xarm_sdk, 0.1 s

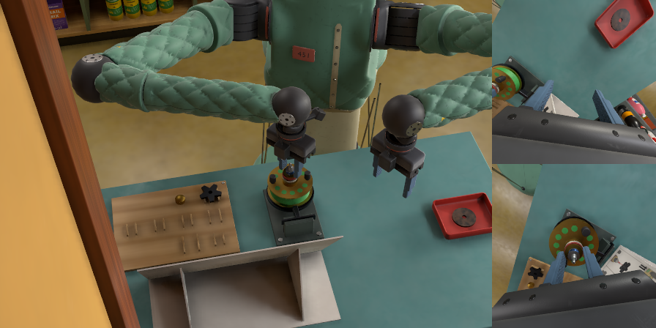R 624 -26 139, 0 0 -100, 50 87 0, 34. L 689 213 203, 0 0 -100, 61 79 0, 75. Camera 1808 104 1514, -65 -13 -75, -16 99 -4
right.set_servo_cartesian([623.9, -25.8, 139.4, -179.8, -0.1, 149.9])
right.set_gripper_position(261)
left.set_servo_cartesian([688.7, 212.7, 203.0, -179.9, 0.1, 142.1])
left.set_gripper_position(582)

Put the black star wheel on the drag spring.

right.set_servo_cartesian([623.8, -26.5, 144.0, -179.9, -0.1, 149.9])
left.set_servo_cartesian([688.7, 212.8, 202.9, -179.9, 0.1, 142.0])
